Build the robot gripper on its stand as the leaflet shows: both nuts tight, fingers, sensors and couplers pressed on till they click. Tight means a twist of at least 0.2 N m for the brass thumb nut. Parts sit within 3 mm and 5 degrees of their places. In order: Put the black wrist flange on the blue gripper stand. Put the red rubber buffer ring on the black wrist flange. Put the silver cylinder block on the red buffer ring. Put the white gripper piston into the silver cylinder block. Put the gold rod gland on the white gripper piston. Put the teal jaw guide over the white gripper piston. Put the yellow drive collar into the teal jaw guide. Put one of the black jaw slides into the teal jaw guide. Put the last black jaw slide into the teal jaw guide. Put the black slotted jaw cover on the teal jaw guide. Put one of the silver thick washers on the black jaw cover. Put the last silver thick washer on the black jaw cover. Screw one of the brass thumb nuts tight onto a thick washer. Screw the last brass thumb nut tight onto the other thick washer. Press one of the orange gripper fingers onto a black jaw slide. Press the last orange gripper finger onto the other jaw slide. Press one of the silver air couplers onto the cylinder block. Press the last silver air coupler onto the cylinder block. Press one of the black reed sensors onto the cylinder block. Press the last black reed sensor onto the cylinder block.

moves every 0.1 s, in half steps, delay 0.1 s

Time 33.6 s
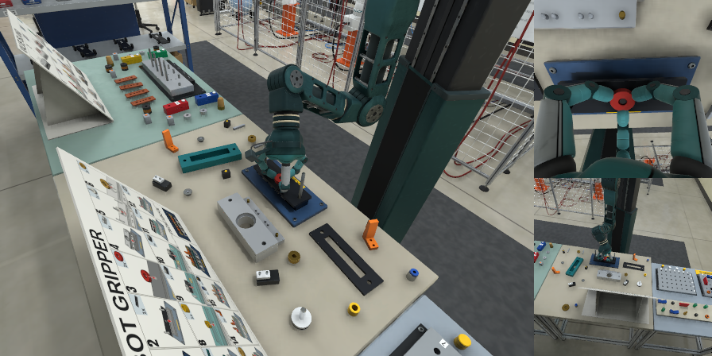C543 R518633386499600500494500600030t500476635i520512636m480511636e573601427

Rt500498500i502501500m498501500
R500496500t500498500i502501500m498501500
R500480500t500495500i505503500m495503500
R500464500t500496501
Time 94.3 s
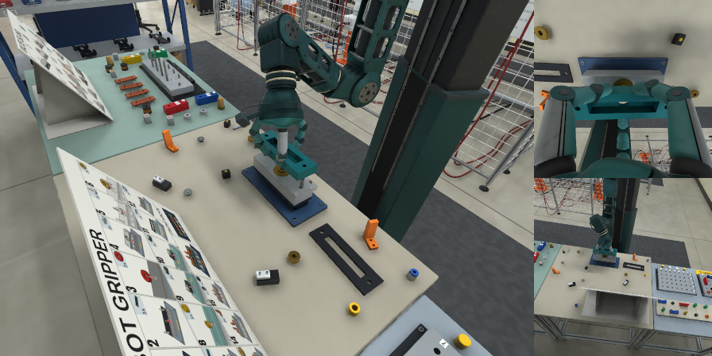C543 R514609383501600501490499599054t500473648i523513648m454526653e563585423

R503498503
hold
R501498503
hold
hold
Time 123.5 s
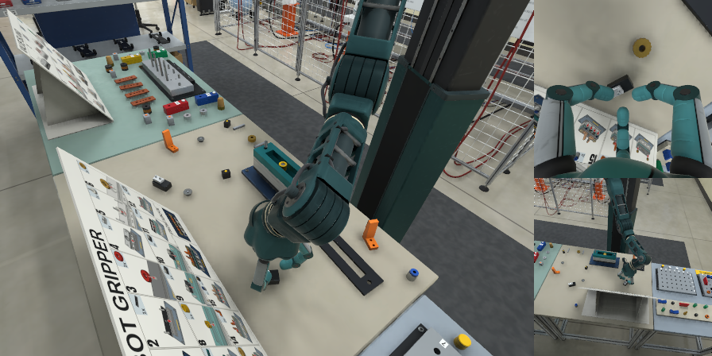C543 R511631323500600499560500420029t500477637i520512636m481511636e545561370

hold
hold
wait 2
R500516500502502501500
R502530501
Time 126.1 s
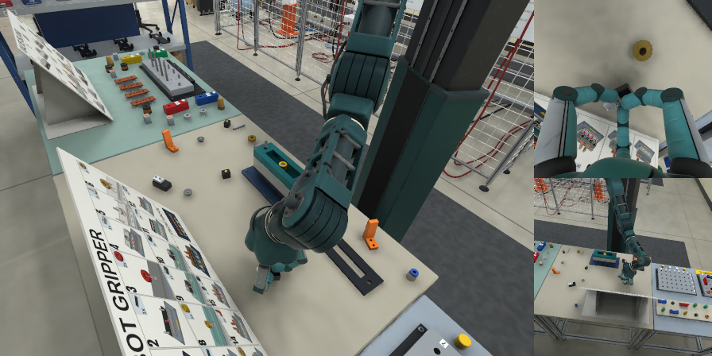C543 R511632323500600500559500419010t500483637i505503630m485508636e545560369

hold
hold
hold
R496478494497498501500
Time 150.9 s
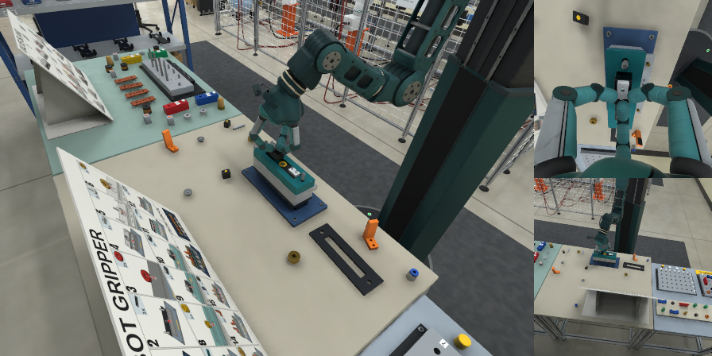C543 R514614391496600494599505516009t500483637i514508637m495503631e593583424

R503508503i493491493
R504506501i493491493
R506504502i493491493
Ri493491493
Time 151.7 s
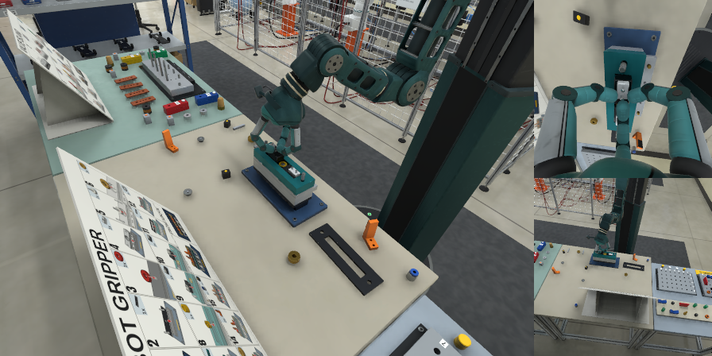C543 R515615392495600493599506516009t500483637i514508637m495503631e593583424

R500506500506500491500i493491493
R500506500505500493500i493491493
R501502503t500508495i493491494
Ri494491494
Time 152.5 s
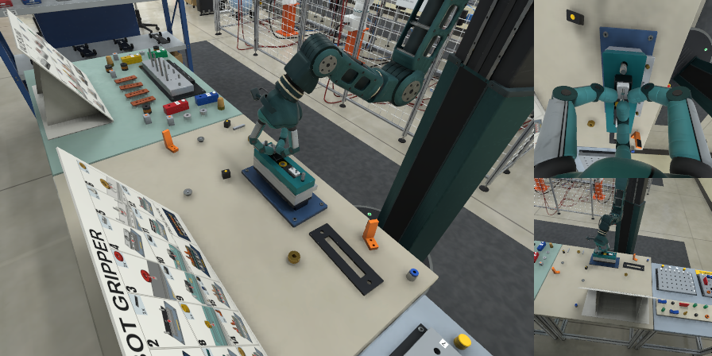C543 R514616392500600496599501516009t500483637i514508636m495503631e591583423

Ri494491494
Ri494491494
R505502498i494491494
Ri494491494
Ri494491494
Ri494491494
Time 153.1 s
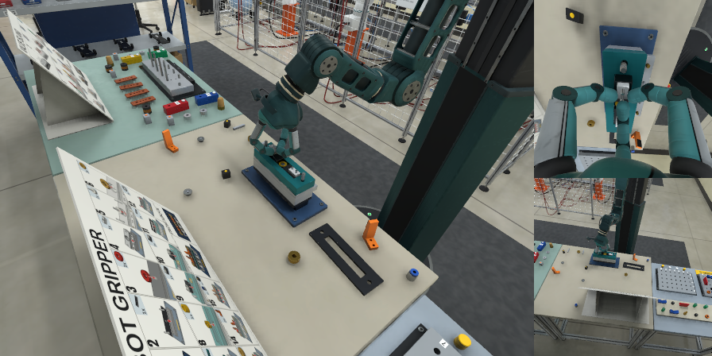C543 R515616391500600496599501516009t500483637i514508636m495503631e591583423

Ri494491494
Ri494491494
R503506499501500498500i494491494
R503512499i495491494
R502514501i495491495
R502514501i494490494
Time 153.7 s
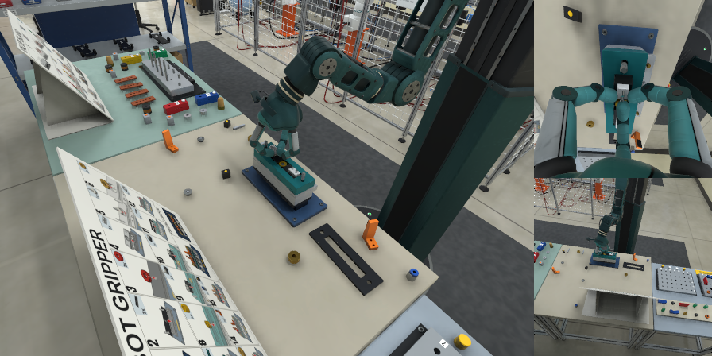C543 R515617391500600497599500516010t500483637i514508636m495503631e591583423

R502514501501500498500i493490494m501499500
Rt500508495i493490495
Ri493489495
Ri493489494
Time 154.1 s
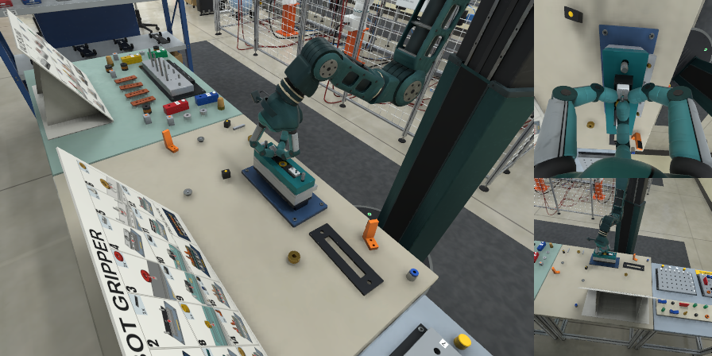C543 R515617391500600497599500516009t500483636i514508636m495503631e590583422

Ri493489494m501500499
Ri493489494
Ri493489494
R501508503497500497500i493489495
R501498503495500496500i493489495
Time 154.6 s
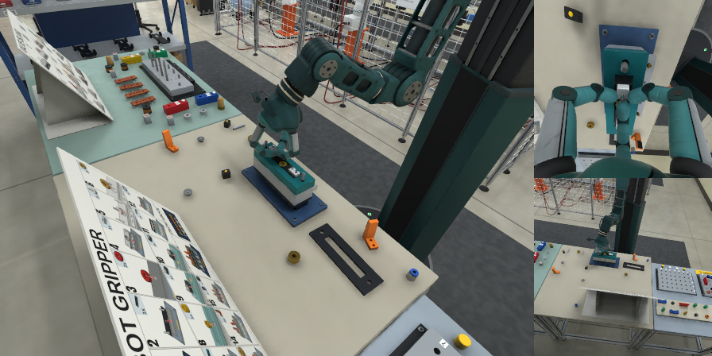C543 R515617391500600497599500516009t500483636i514508636m495503630e590583422

R501494503492500493500i493489495
R500490504485500490500i494489494
R500488504479500487500i494490494
R500488504478500485500i495490495m500501501
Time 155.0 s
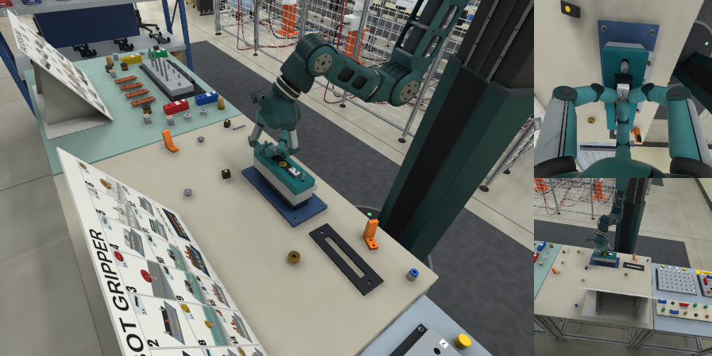C543 R515616391507599489599495516009t500483637i514508637m496503630e587582423

R500490504478500485500t500507495i495491495m499501501
R499492504478500485500i495491495m499501502
R501494503481500488500t500506496i495492495m498501501
R501494503486500492500i495492495
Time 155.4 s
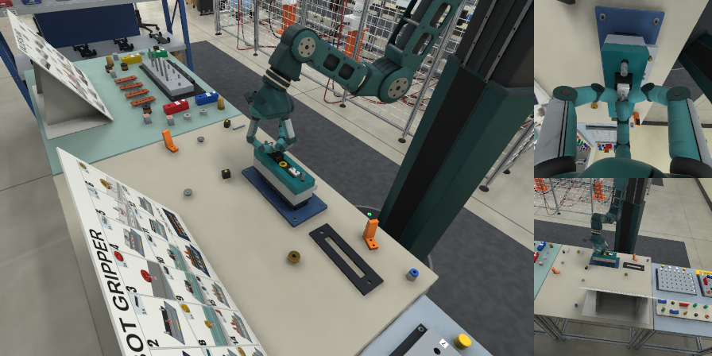C543 R514614391518595473597486518010t500483637i514508637m495503632e583581425

R501498503493500495500i496492495
Rt500507495i495492495
R503500503i494491494m501500499
R504500501t500508495i493491494m502499499
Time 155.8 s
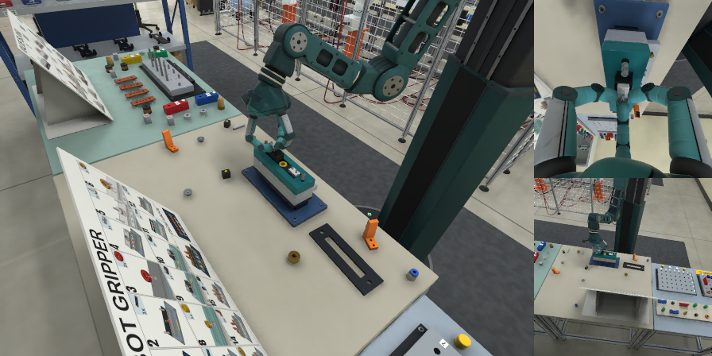C543 R514613391521593469597484518011t500483637i514508637m493504632e582581425

Ri493490493
Ri493490493
Rt500507495i493490493
Ri493491494m500500501
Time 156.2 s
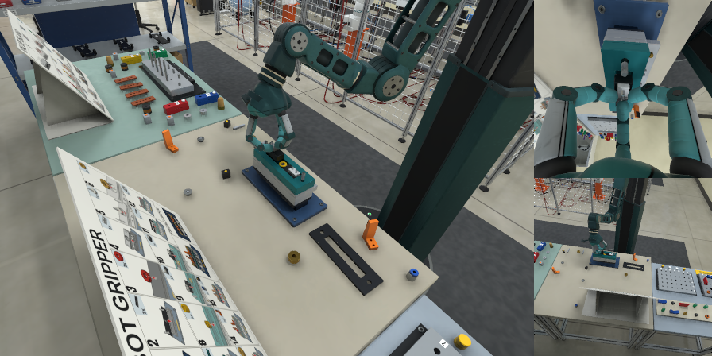C543 R514613391521593469597484518009t500483637i514508637m495503631e582581425

Rt500506496i494491494m499501501
R504502501496500500500i494491494
R504502501490500503500i495492494
R503504503490500503500i495492494
R503504503493500501500i495491494
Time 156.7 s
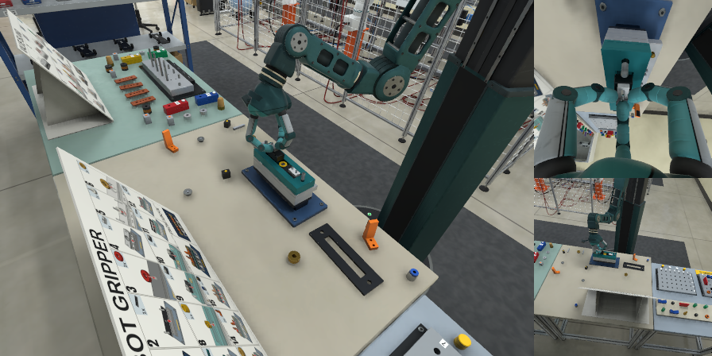C543 R514613391520591464597486519010t500483637i514508637m494503632e584581427

R504504501t500507495i494491494
R504506501i494491494
R504506501i493491494
R506504502t500507496i493490493m501500499
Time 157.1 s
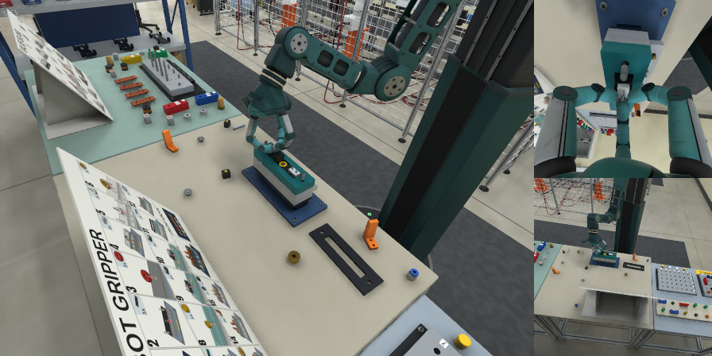C543 R514614391520591463597486519010t500483636i515508637m494503632e584582427

Rt500507496i492490493m501499499
R505502504i492490492
R505504504501500498500i492490492
R503504503504500495500i492490493
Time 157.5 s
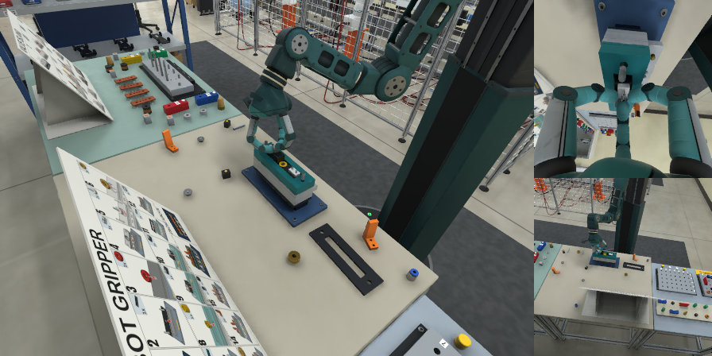C543 R515615392520591463597486519009t500483636i514508637m495503631e585582427

R502504501506500491500i493490493
R500504500506500491500t500506496i493490493
R500504500505500493500i493490493
Ri493491493m499500500
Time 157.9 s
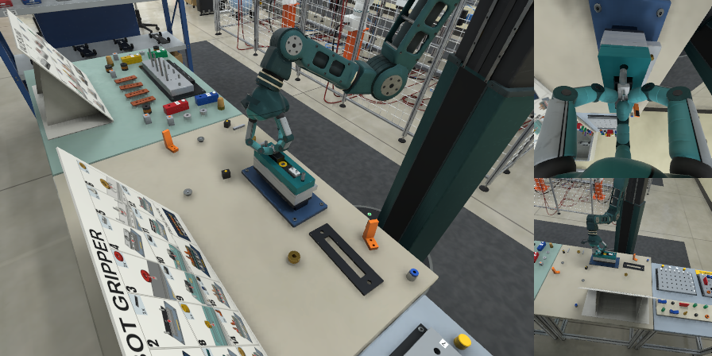C543 R514615392526591467596479518009t500483636i514508637m495503631e581580426

Ri493491493
Rt500506497i494491494
Rt500507496i493490493
Ri493490493
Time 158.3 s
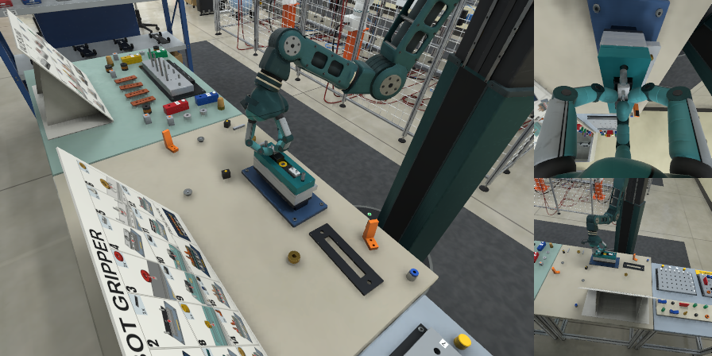C543 R514615391526591467596479518010t500483637i514508637m495503631e581580426

Rt500506496i493491493
R504504501i493491493
R502512501i494491493
R503514499i494491493
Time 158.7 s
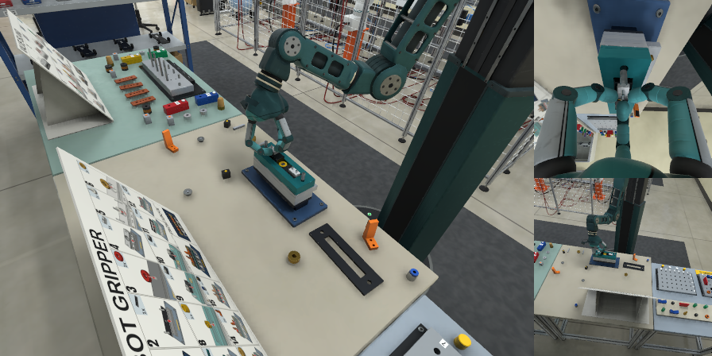C543 R514617391526591467596479518010t500483637i514508637m495503631e581581426

R503510499i493491493
R502506501500500500500t500507496i493490493
Ri493490493
Ri493490493
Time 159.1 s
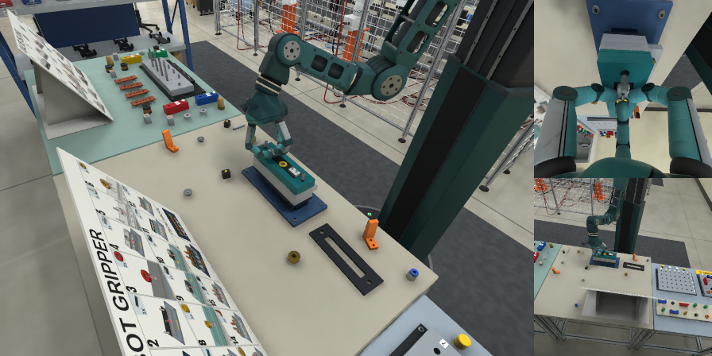C543 R514618391526591467596479518010t500483637i514508637m495503631e581581426

Ri493490493
Ri493490493
Ri493490493
Rt500506496i493493494
Rt500503498i497496497
R504502501500498500500t500499500i501500500
Rm499501500
R502502501500502500500t500498500i502501500m498501500
Rt500497500i503502500m497502500
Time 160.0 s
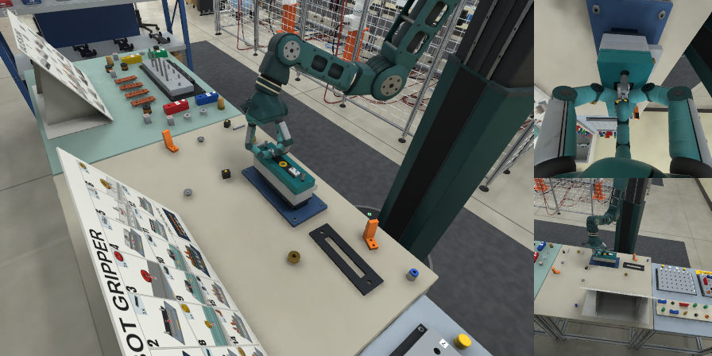C543 R514618391526591467596479518011t500482636i515508636m494504631e581581426

R504502501500500500500t500495500i505503500m496502500
R504494501t500489501i510506500m488507503
R502486501t500482503i515509501m482510505
R509472489501498503500t500484506i516509508m480512511
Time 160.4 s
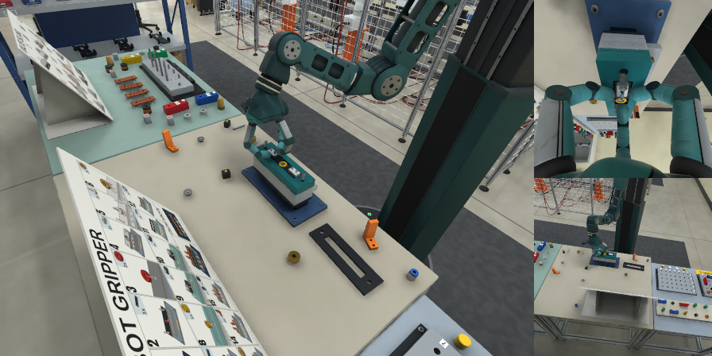C543 R514616391526591467596479518034t500471637i524514636m483510634e581580426

R525460471502492505500t500486513i511506513m482510516
R543460446504486510500t500488512i513507513m483510515
R559468423508482516500t500488509i512507509m484509510
R569480409510478519500t500493503i508505504
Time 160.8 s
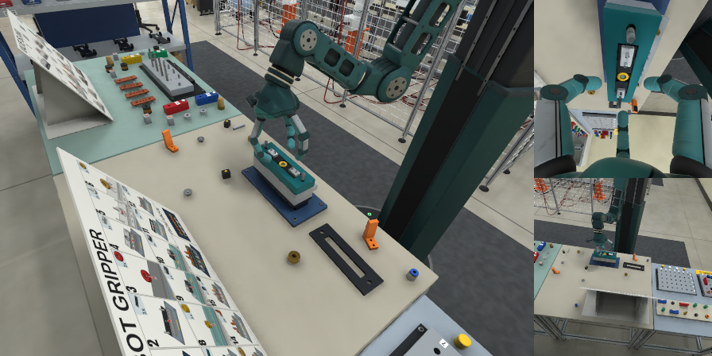C543 R522608380521594473595486526077t500453651i541524651m460523651e585581422

R573490404510476519500
R572500406510478517500m498501500
R572510408511478515500t500498500
R568530411511478515500
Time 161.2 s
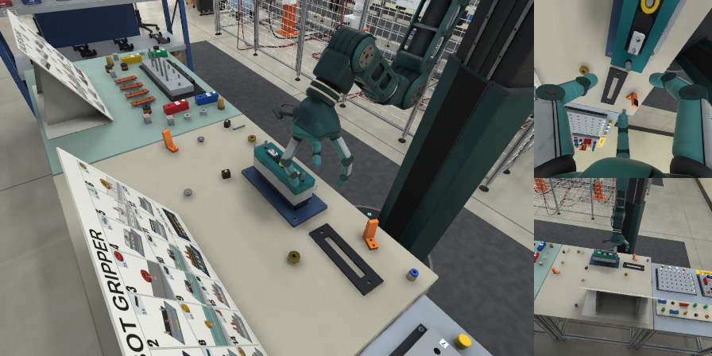C543 R538608360511598485591496542086t500449652i545526652m455526653e592582416

R564550416511482515500
R557568428514486514500
R549580438512488513500
R537576457509492510500
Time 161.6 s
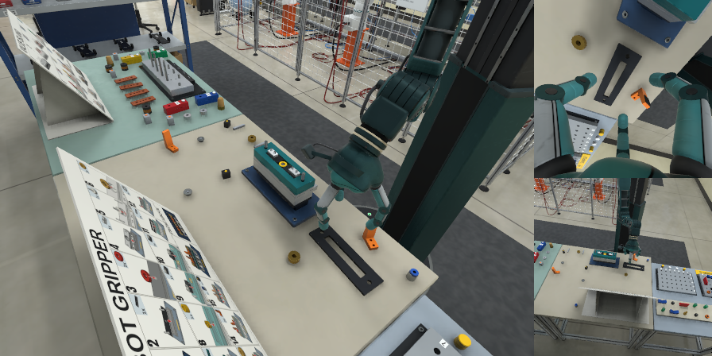C543 R550622343501600496585501552087t500448653i545526652m455526653e597582411

R522560477504496506500
R510538491501498503500
R504520501
R497508507
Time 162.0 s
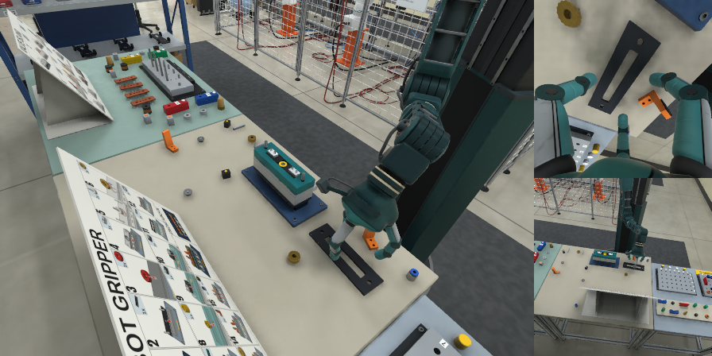C543 R554632338498600500584502554087t500448653i545526652m455526653e598582410

hold
hold
hold
hold
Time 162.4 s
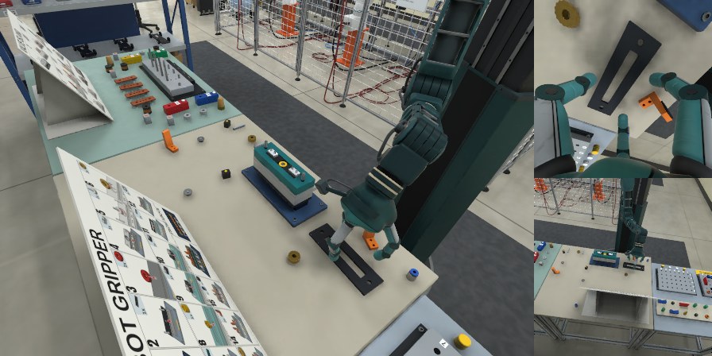C543 R553632339499600499584502554087t500448653i545526652m455526653e598582412

hold
hold
hold
hold
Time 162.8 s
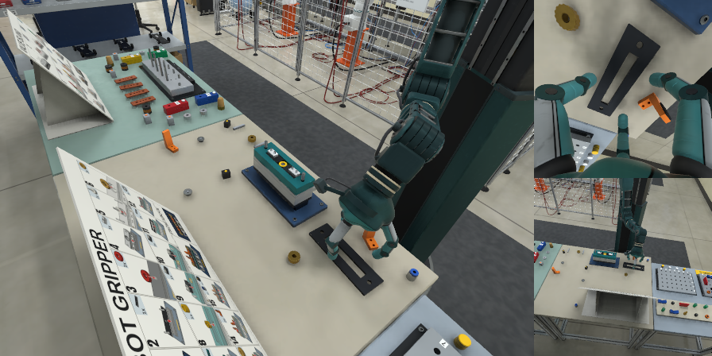C543 R553632339499600499584502554087t500448653i545526652m455526653e598582411

hold
hold
R500498504
hold
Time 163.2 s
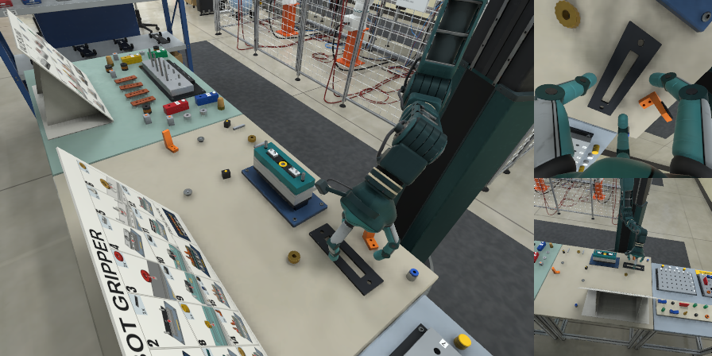C543 R553632338498600499584502554087t500448653i545526652m455526653e598582411

hold
R496518509
R494532509500502500500
R498534506
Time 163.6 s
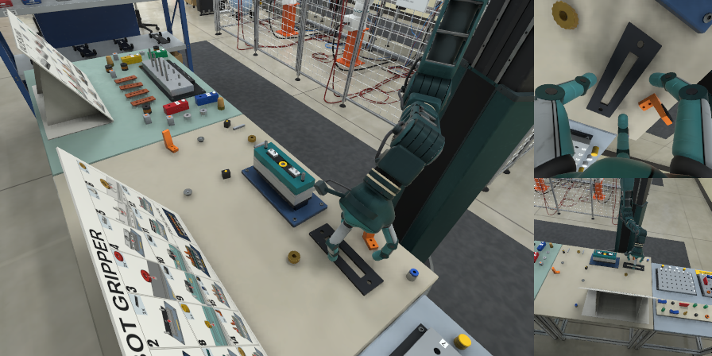C543 R553635339499600499584501554087t500448653i545526652m455526653e598582412

R499526502
R501516503
hold
hold
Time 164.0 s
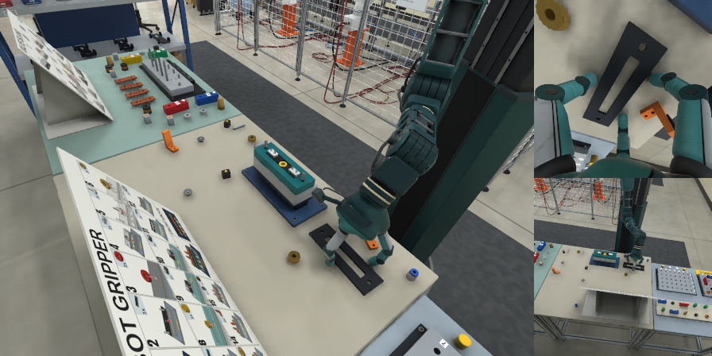C543 R553638339498600499585502553087t500448653i545526652m455526652e598582412

Rt500503500i498499500m502499500
Rt500508499i493496499m507496499
Rt500506498i498499500m503499500
Rt500504500i493496500m507496500
R501502503t500504500i493496499m507496499
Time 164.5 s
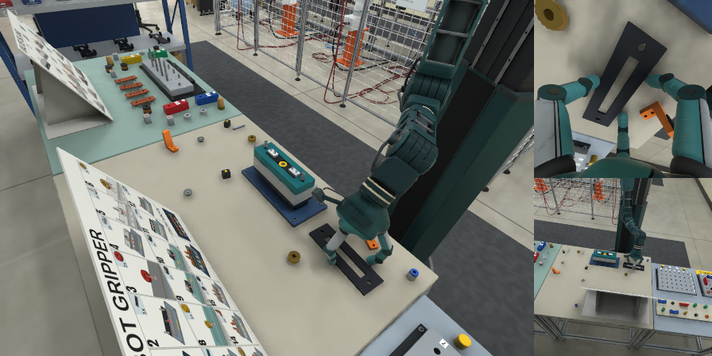C543 R553638339498600499585502553077t500454651i541524652m459524652e598582412

Rt500507500i490494499m509495499
Rt500508499m508495499
Ri494497499m506496499
hold
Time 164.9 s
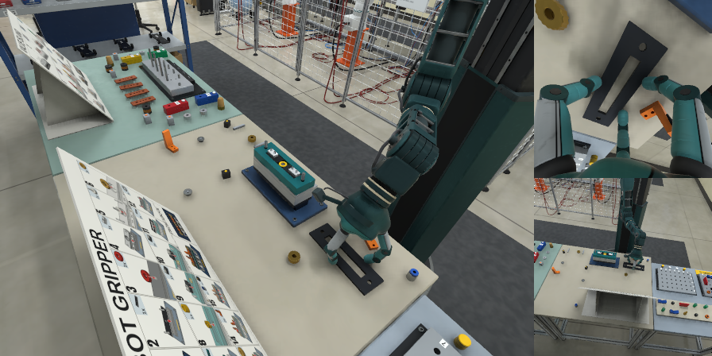C543 R553638339498600499585502553064t500458652i534520651m466520651e598582412

Rt500504499i495497498m505497498
R497504501500498500500t500504499i494497498m506497498
Rt500505499i493496498m507496498
R499504504500502500500t500507498
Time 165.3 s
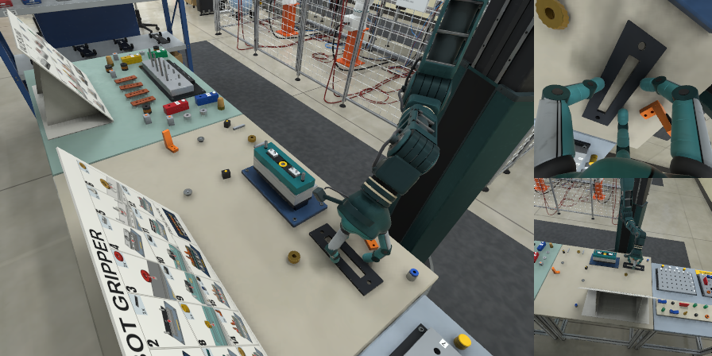C543 R553638339498600499584502554059t500460651i532518650m468518650e599582412

hold
R499506504
Rt500507498i497498499m504497499
R499506504
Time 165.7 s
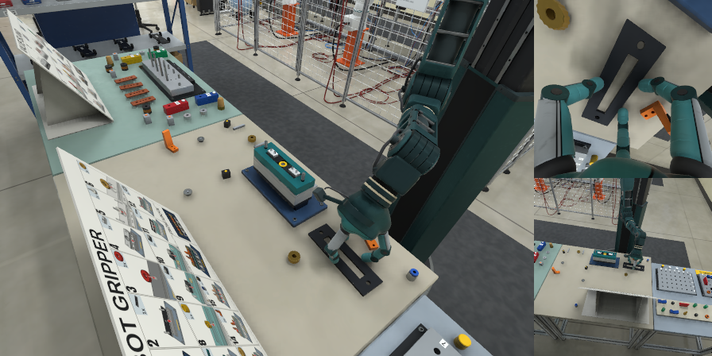C543 R553638339497600499585503553057t500459651i530517650m469518650e599582412

Ri498497499m503497499
Ri498497498m503496498
Ri498497498m503496498
Ri498497499m503496499
R499504504501500498500i498496499m503496499
R499496504t500508498i498496499m502495499
R499486504i498496499m502495499
R499470502t500509497i499496498m502495498
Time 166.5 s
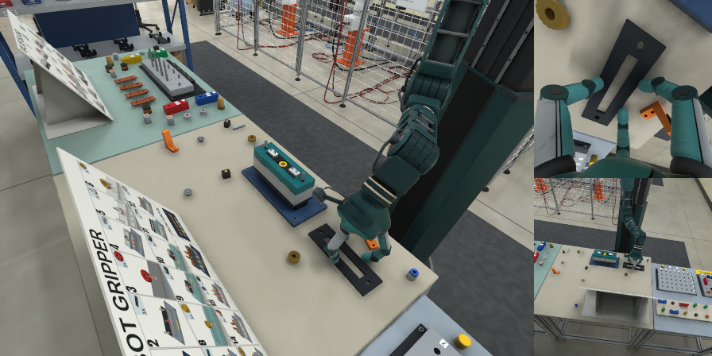C543 R553638339498600499585502553057t500459650i530517649m469518650e599583412

R499462502i499496498m502495498
R500474504i499496499m502495499
Rt500508498i499496500m502495499
R499500504i499495500m502495499
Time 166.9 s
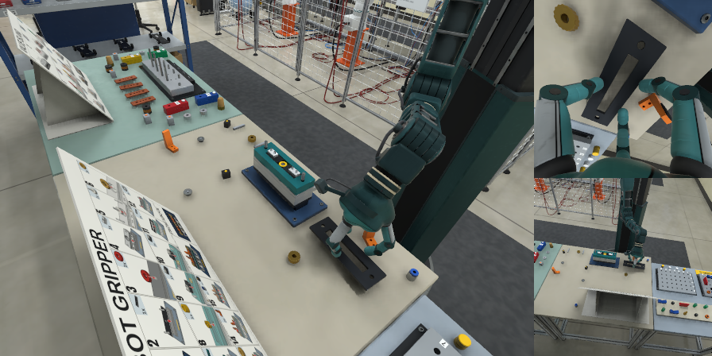C543 R553632339498600499585502553057t500459650i530517649m469518649e598582412

Rt500509498i499495500m501494499
Ri500495499m501494499
Ri500495499m501494499
Ri500495499m501494499
R499500504i500495499m501494499
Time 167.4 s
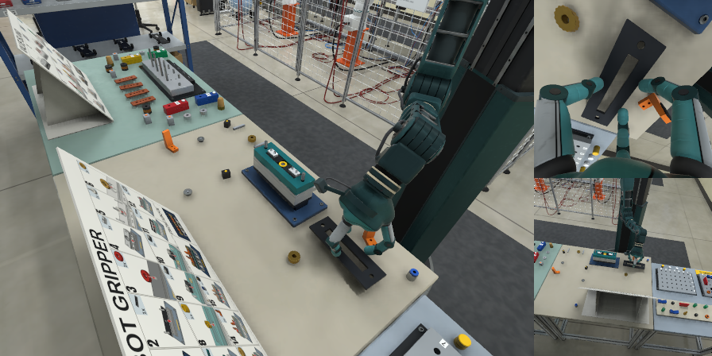C543 R552632339498600499585502553057t500459650i530517649m469518649e598582412

Ri500495500m501494499
Ri501495500m500494499
Ri501495499m500494499
Ri501495499m500494499
R499498504500506500500i501495499m500494499
R495494507500516500500i501495499m500494499
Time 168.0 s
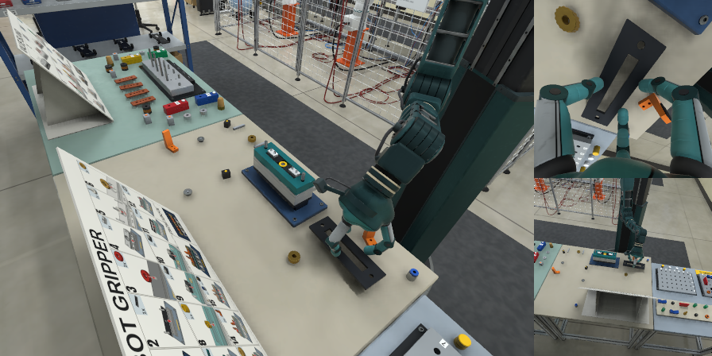C543 R552632339498600499585502553057t500459650i530517649m469518649e598582411

R494490509498528499500i501495499m500494499
R494486509498540499500i501495500m500494499
R492482510500546500500t500509497i501495500m500494499
R490480509499550502500i501495500m500494499
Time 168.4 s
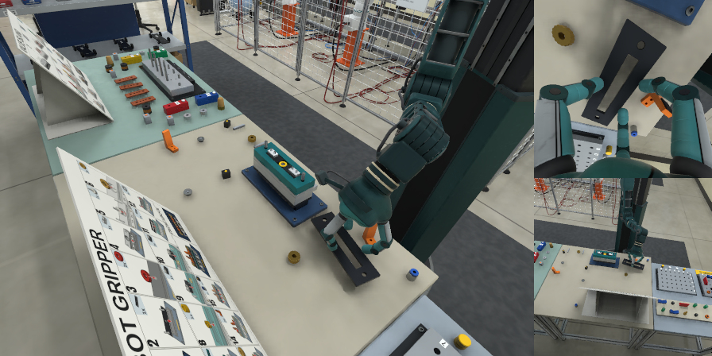C543 R551629340498600499595502530057t500459650i530517649m469518649e597581409

R489482511500552500500i501495500m500494499
R489482511498552499500i501495500m500494499
R491480511498552499500i501495500m500494499
R491480511500550500500i501495499m500494499
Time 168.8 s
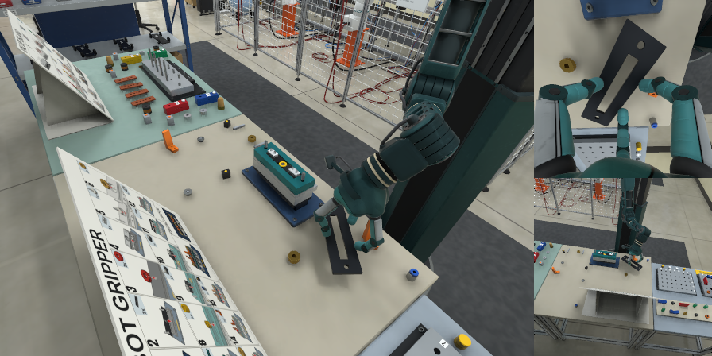C543 R549625342498600498600502491057t500459650i530517649m469518649e595580404

R490482509500550500500i501495499m500494499
R487480506498552499500i501495499m500494499
R476478497492546503500i501495500m500494499
R460476477485536511500i501495500m500494499
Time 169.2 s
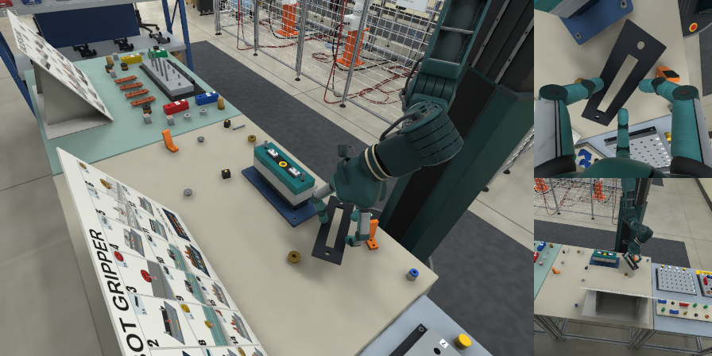C543 R546620343497600497589502454057t500459650i530518649m469518649e591577398

R449476460478522517500i501495500m500494499
R443474449475506520500i501495499m501494499
R445474454475506518500i501495499m501494499
R449474466476520512500i501495499m501494499
